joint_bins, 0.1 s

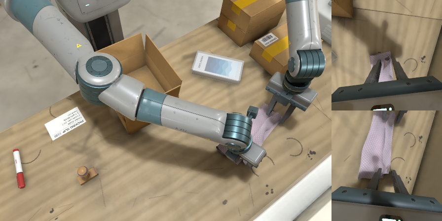R joints 86 -3 -99 38 102 -62 -64, 813 91 26, 16 32 -94, 96 19 22, 39. L joints 102 28 -127 69 -72 63 137, 763 282 33, 8 2 -100, 97 23 8, 40. Torso joints 664. Camera 885 -258 809, -40 27 -88, 57 82 -1

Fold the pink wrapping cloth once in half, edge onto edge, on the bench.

128 128 128 129 128 128 128 77 128 128 128 128 128 128 128 81 128
